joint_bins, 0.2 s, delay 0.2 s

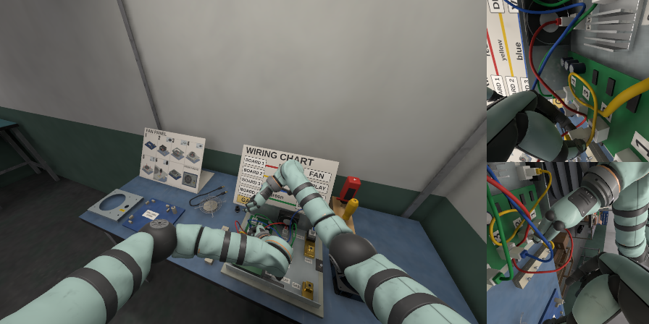R joints 59 10 -13 50 119 -118 -99, 551 -4 151, 31 61 -73, -88 47 2, 34, tips 12 7 104, 13 71 105, 5 36 62. L joints 69 11 -86 88 62 -130 103, 458 1 77, 23 65 -72, -93 36 3, 4, tips 14 -27 104, 14 -50 105, 5 -38 53. Torso joints 296. Base. Camera 124 2 643, 82 3 -57, 3 -100 0

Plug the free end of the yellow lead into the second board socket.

128 128 128 128 128 128 128 107 128 128 128 128 128 128 128 128 128 128 127 128 127 128 128 128 0 128 128 128 128 128 128 128 128 128 128 128 128 128
